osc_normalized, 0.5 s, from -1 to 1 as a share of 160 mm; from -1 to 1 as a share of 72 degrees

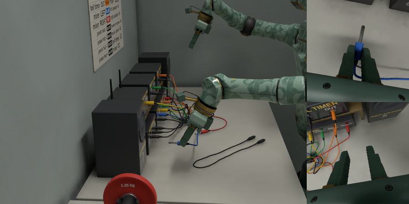R 612 -200 284, 45 3 -89, 7 -100 0, 30. L 556 474 89, 50 0 -87, 0 -100 0, 13. Base. Camera 366 1735 622, 21 -93 -30, -98 -21 -4

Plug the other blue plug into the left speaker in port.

[0.000, 0.000, 0.000, 0.000, 0.000, 0.000, 0.46, 0.041, 0.056, -0.034, 0.001, -0.001, 0.013, 0.99, 0.000, 0.000, 0.000]
